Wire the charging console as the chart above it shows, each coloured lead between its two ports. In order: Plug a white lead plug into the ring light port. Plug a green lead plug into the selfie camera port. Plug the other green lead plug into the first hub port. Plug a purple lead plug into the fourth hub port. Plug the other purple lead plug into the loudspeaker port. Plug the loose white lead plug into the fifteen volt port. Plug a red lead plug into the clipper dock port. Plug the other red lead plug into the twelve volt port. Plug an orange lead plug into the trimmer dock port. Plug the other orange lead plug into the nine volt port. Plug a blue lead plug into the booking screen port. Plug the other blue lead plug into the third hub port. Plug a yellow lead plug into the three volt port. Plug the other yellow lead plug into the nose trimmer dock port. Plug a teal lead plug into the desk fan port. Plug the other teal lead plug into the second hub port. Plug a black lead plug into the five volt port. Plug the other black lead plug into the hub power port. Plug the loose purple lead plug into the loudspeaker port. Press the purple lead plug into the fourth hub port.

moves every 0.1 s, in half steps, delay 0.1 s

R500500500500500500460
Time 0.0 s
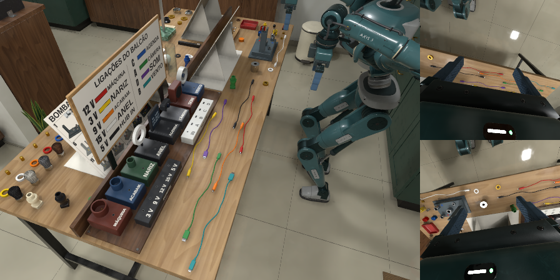C547 R593644565500600500470500405110e630616624 L597646459500600500470500404110e658608420

R510510518500510500460e510494522
R528526544502524502460e528486556
R540536562504534502460e545476574
R543540566504536502460e553472572
R542540564504538502460e553482568
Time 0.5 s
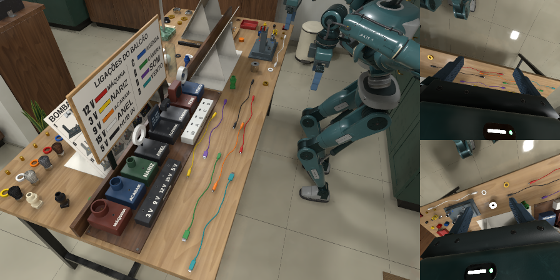C547 R599650574499600502453501412077e635613634 L597646459500600500470500404110e658608420

R542540564502538500460e546500564
R542540564502536500461
R541540566504536500500
R541540566504536502500
R542540564504536502500
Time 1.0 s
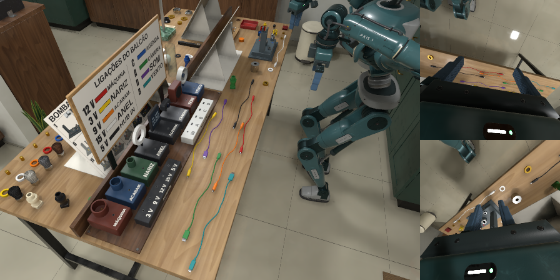C547 R610661592498600505425502434032e648613652 L597646459500600500470500404110e658608420

R542540564504536500500
R540538564504536500500
R542538564504536502500e560518542
R542538564504536502500e564518540
R542538564504538502500e564522536
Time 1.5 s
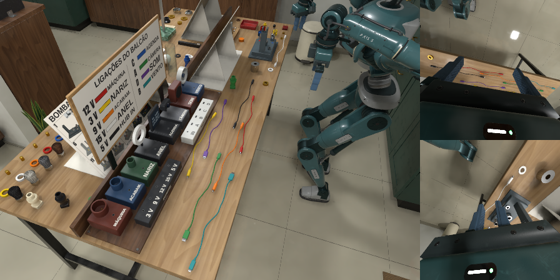C547 R622672609499600509407502463024e663619665 L597646459500600500470500404110e658608420

R542538564504538500500
R542540564504536500500
R543540566504536502500
R543540566504536502500
R542540564504536502500
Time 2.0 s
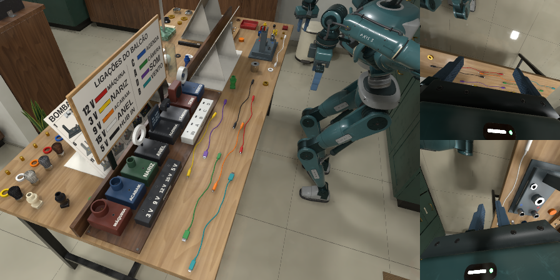C547 R633683627501599512400501497024e682627674 L597646459500600500470500404110e658608420

R540538562504536500500
R538536558504534500500
R532530548504528502500
R524522536504520502500
R514512522502512500500
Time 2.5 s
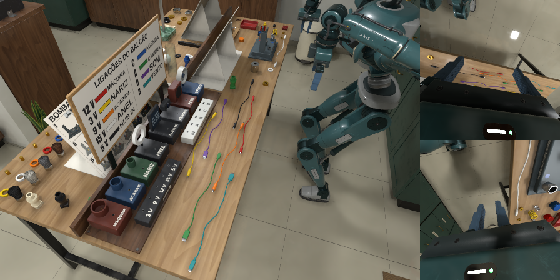C547 R643692642503599514404499527024e701635677 L597646459500600500470500404110e658608420

R504504508
hold
hold
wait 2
L496504502502500502500
L490512504504498504500
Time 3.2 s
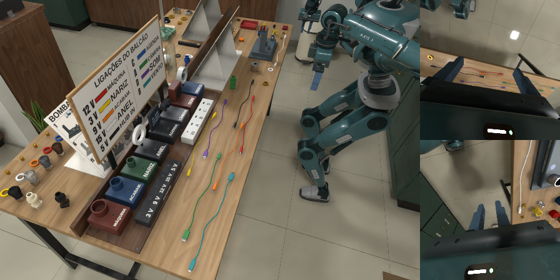C547 R644693644504599515405499530024e704636677 L597646459500600500470500404110e658608420

L482520506506496506500
L476526508508496506500
L468534512510496510500
L462540518512496512500e484534490
L456544526514496514500e480542488
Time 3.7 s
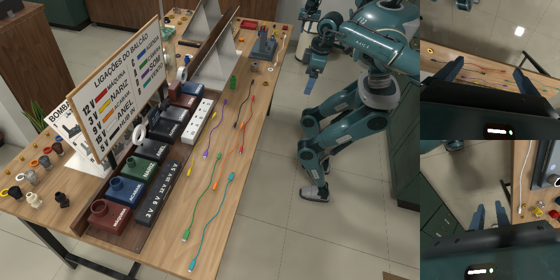C547 R644693644504599515405499530024e704636677 L591652461494600506473504404110e657612418

L450550532518496516500e478544490
L446554542520496518500e474548492
L444554554522498520500e470552494
L441554568524500522500e464554498
L437550580524504526500e460558500
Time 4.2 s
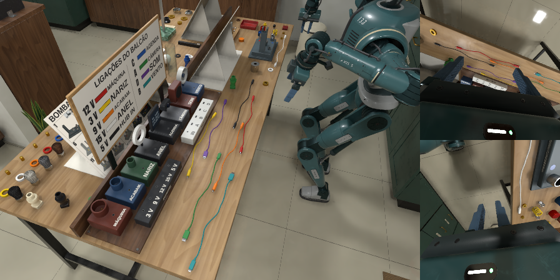C547 R644693644504599515405499530024e704637677 L578666471479595522475517405110e649625416

L435542594526508530500e454558506
L435530608526514536500
L441518622528520542500e446556516
L451502638530524546500e442550524
L467486654530530548500e436546534
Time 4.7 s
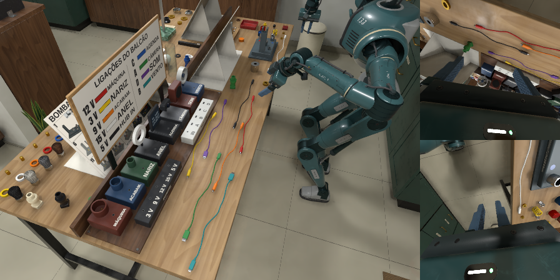C547 R644693644504599515405499530024e704636677 L560676498457577547458529414110e636642419

L487470670532538552500e430544545
L515458680534544554500e430540551
L547442684536550558500e428530559
L571426673533556566500e430522565
L583416647529556576500e438514562
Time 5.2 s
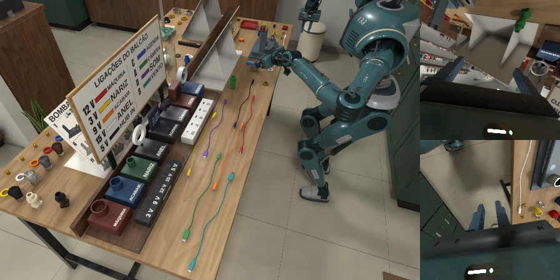C547 R644693644504599515405499530024e704637677 L560667544454534582419521445110e617653431

L583416613523550584500e450508556
L585422587519546590500e458500550
L593430573519544592500e462498550
L608440563521544590500e464496550
L640452557523554596500e462492558
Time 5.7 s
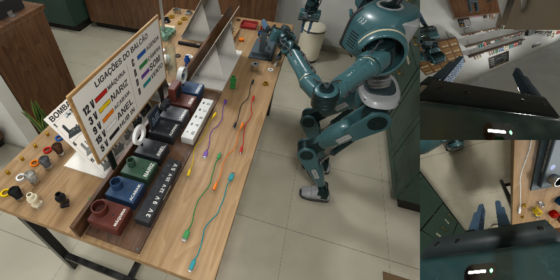C547 R644693644504599515405499530024e704637677 L582647573487493599410459485110e604654446

L652472541521560590500e466492554
L654496521517562582500e470488554
L652520505513564578500e472482556
L644544491509566576500e472476558
Re502498500 L626566477505566574500e476478560
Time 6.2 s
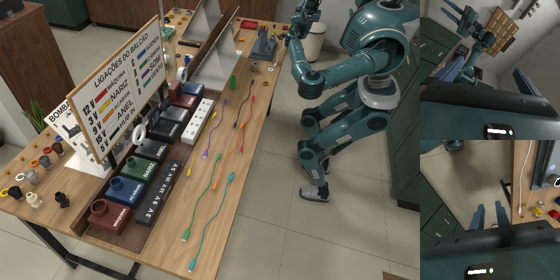C547 R644693644504599515405499530024e704636677 L622642583550491586468405509110e595651461

R500500500 L602582465499564572500e480476556
L574592457495560572500e484474556
L548600456493558570500e486474556
L522598456491554568500e488470552
Re500504500 L498594456489550566500e492472550
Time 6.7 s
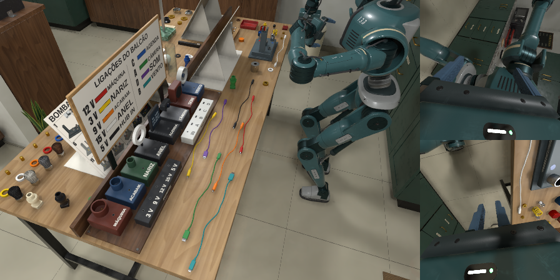C547 R644693644504599515405499530024e704636677 L647664574580540544541409507110e589645476

L478586458486544564500e494472548
Re500498500 L464574464484540562500e496472546
L452562468484534560500e498474542
L446548476486530556500e500476540
L442538480486526550500e500480534
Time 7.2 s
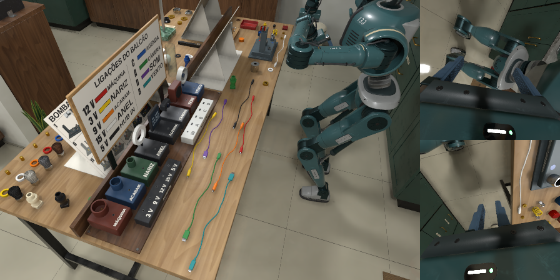C547 R644693644504599515405499530024e704636677 L640686564553584507585447491110e588638488

L442526484488522546500e502482532
L444516488488520542500e502480528
L450510492490516536500e504484528
L456506496492512532500e504486524
L464502496494510526500e504488520
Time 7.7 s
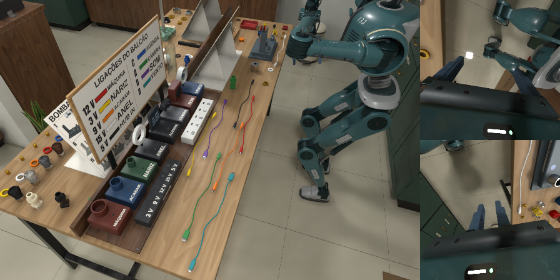C547 R644693644504599515405500530024e704636677 L625693560514598490596483476110e588633496

L472498496494508520500e502490512
L478498498496506516500e502494510
L488500500498502510500
L496498500
hold
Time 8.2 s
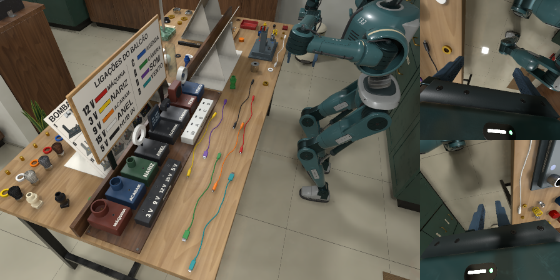C547 R644693644504599515405500530024e704636677 L618693559496599485596499470110e589631499

L500500500
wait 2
B502498500
B505492499
B510485497
B514478496
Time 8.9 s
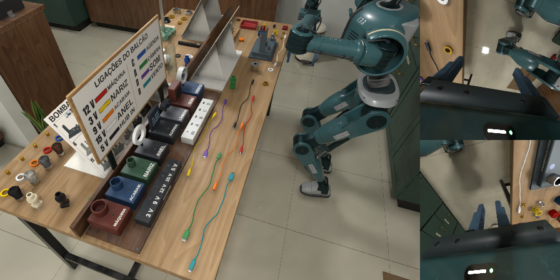C547 R644693645504599515405499530024e704636679 L618693560496599485596500471110e588631501

B518473495
B520469494
B522467494
B522467494
B521468494
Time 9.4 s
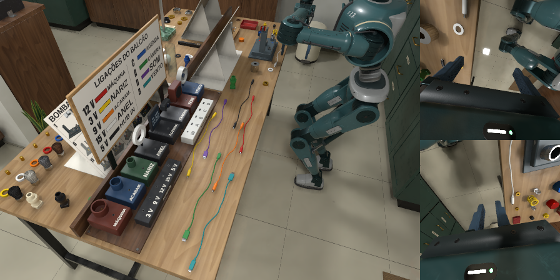C547 R641693663504599515405499532024e702636695 L613693579495599485595500469110e583631520

B519471495
L500500500 B516475496
B512481496
B508488497
B503495499
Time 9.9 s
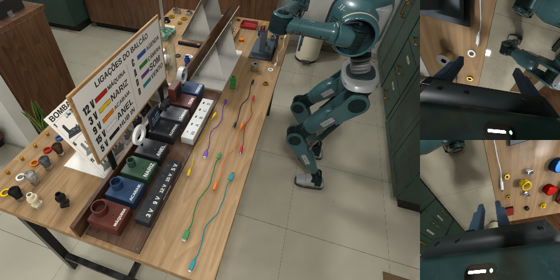C547 R638694681505599514406500534024e700636712 L609693598495599485594499467110e578631539

hold
hold
hold
hold
R488522504512500496500 L488520504488500504460
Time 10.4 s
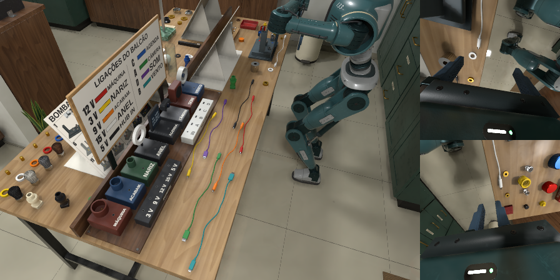C547 R638693683505599514406499534024e700636714 L609693599495599485594500467110e577631541

R478542508524500492500 L476542508476500508460
R472550510528500490500 L470552510472500510460
R472548508528500490500 L472550510472500510460
R474544506528500490500 L476546508474502510460
R478538506524500492500 L478540506476502510460
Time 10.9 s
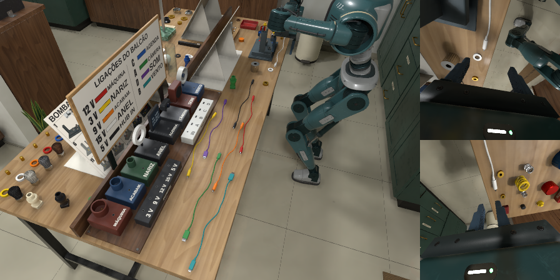C547 R633703685512594533406500534024e683636714 L603703601489593466594499467081e580635552

R484526504516498496500 L486528504484500508460e514508536
R492516502510498498500 L492516504492500504461e510492522
R496508500506500498500 L496506502496500502500e508488516
R498506500 L496504502e506486510
hold
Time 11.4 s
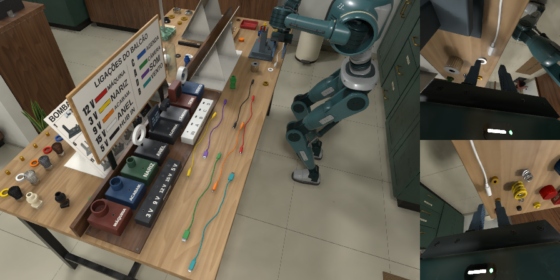C547 R629710686516587546406499533024e670638711 L600709602484587454594500466036e583636562

L500500500500500500500
hold
L500500500
R500502500502500500500 L500502500498500500500
R500520500506500498500 L500518502492500504500
R500538500512500496500e462510488 L500534502484500506500
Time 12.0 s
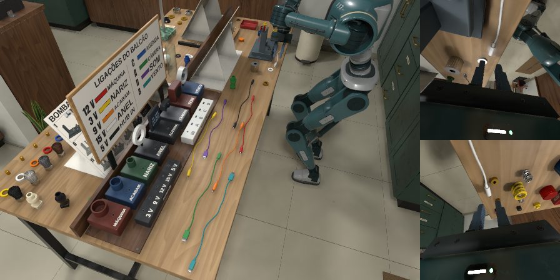C547 R629710686516587547406499534024e670638711 L599710602484587453594499467024e584635562

R498542500512500496500 L500540502484502506500
R498536500510498496500 L500536502488502504500
R500528500 L500528502494500504500
R500522500502500500500 L500522502498500502500
R500514500 L500516500
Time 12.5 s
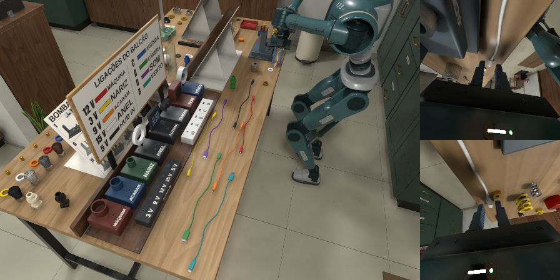C547 R629720686519582554406500533024e661642708 L599719603480580443594500466024e588641570

R500508500 L500510498
R500506500 L500504500
hold
R500506500498500500476 L500504500500500500477
hold
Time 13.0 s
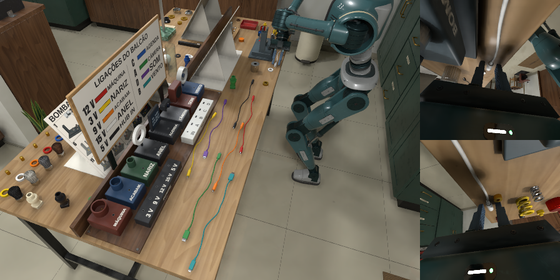C547 R629721686519582555406499533024e661643708 L599721603480580443594500466023e588643571

hold
hold
hold
hold
R500474500 L498470500
R498440500 L498438500
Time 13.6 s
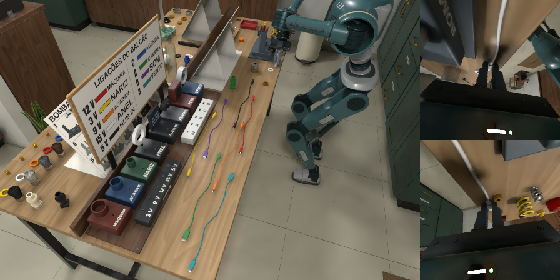C547 R629721685519582554406500533010e661643708 L600720603480580443594500466010e589643571

R500414498 L498416500e496438490
R502410498 L498412498e504426496
R500410502e516448502 L498408500e510418496
R500414504e512440498 L500412500e514420492
R502434502e510446496 L500432500e512442492
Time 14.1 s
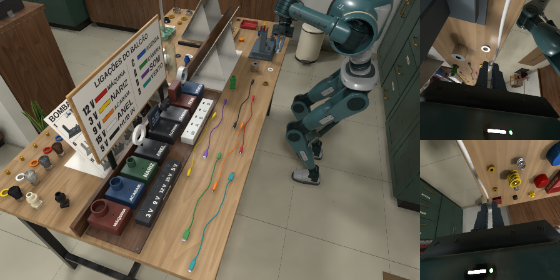C547 R629698685518582554406499533010e666633709 L599697603479580444594500466010e588626568

R502458500e504460494 L502454500e512458496
R500480500e500478496 L500478500e508476498
L500494500e504492502
hold
hold
hold
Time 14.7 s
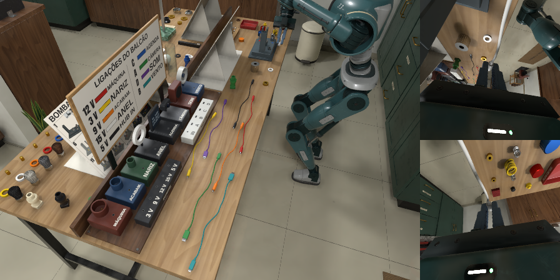C547 R629690686519582554406500533010e668624709 L599689603480580443594500466010e591616568

B499502500
L500500500 B498505500
R500498498 B497509500
B496512500
B495515500
B494518500
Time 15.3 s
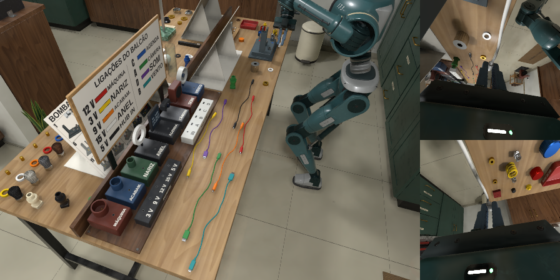C547 R629690682519582554406500533010e668624705 L599689599480580443594500466010e591616564

B493521500
B492524500
B491527500
B490529500
B490531500
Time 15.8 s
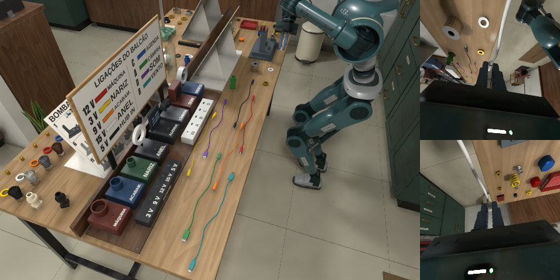C547 R629690669519582554406499533010e668624692 L599689587480580443594500466010e591616551

B489533500
B488535500
B488536500
B488537500
B487538500
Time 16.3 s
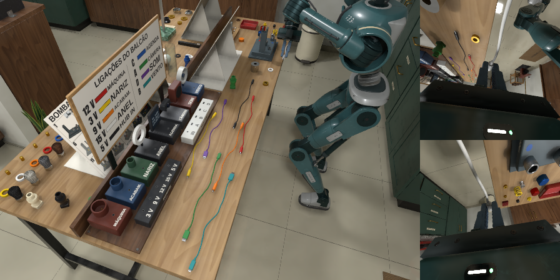C547 R629690650519582554406499533010e667624673 L599689567479580443594500466010e590616532

B487539500
B487539500
B487539500
B487539500
R500500500 B487538500
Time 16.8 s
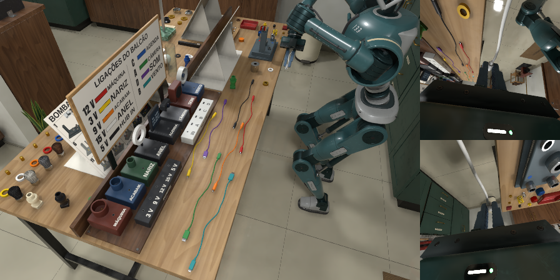C547 R628690628519582554406500533010e667624651 L598689545480580443594500466010e590616510

B487537500
B488536500
B489534500
B489532500
B490530500
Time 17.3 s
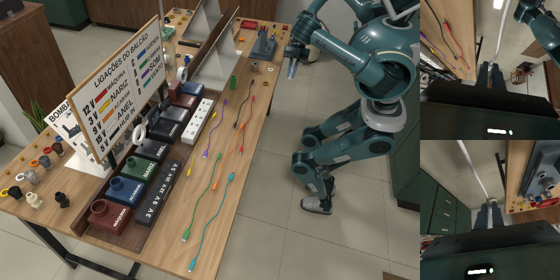C547 R628690607519582554406499533010e666624630 L598689524480580443594500466010e589616489

B491528500
B492526500
B492523500
B493520500
B494517500
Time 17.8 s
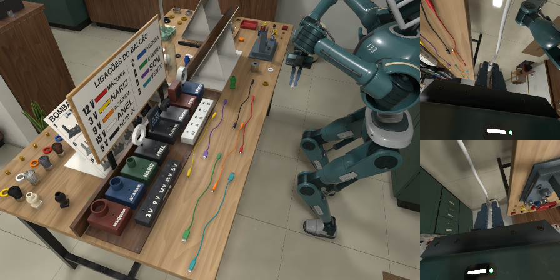C547 R627690591519582554406499533010e666624614 L598689509480580443594500466010e589616473

B496514500
B497510500
B498506500
B499503500
hold
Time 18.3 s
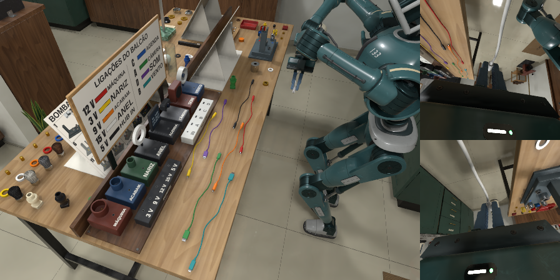C547 R627690584519582554406499533010e666624607 L598689501480580443594500466010e589616466

hold
hold
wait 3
B501503500
B502507500
B503511500
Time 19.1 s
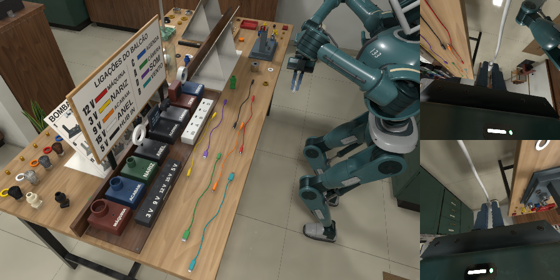C547 R627690584519582554406499533010e666624607 L597689501479580443594500466010e589616466

B504514500
B506516500
B507519500
B507522500
B508525500
